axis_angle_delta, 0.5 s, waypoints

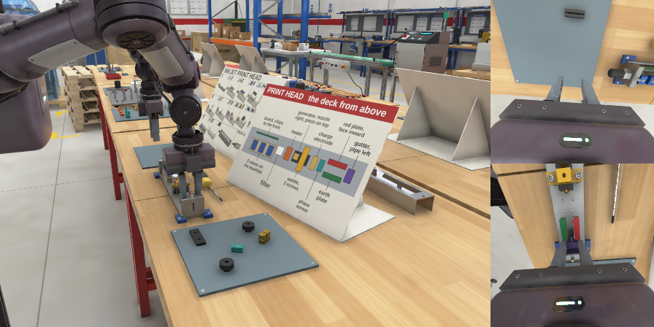R 423 -170 945, 0 0 -100, 100 0 0, 23. L 413 245 986, 0 0 -100, 0 -100 0, 36. Base. Camera 230 -995 1329, 35 87 -34, 93 -37 0

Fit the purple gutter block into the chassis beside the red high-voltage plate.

right position: -0.1 0.0 -1.0; rotation: -0.85 0.13 -0.52 0.5; gripper: 0.0
left position: 0.0 0.0 0.0; rotation: 0.47 -0.21 0.85 0.4
base: 0.0 0.0 0.0
